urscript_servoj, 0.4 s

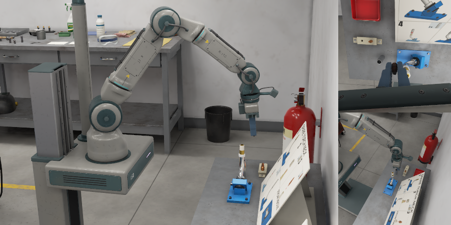R joints -24 30 -4 100 4 44 9, 561 198 218, 10 5 -99, 17 -99 -3, 11. Torso joints 577. Base. Camera 743 -1686 918, -24 92 -31, 97 25 -3
servoj([-0.4241, 0.5238, -0.0676, 1.7493, 0.0617, 0.7640, 0.1565])
rq_move(230)
set_torso([0.577])
set_base([0.000, 0.000, 0.0000])

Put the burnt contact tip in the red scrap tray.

servoj([-0.4312, 0.6379, -0.0092, 1.6365, 0.0246, 0.5673, 0.0340])
rq_move(255)
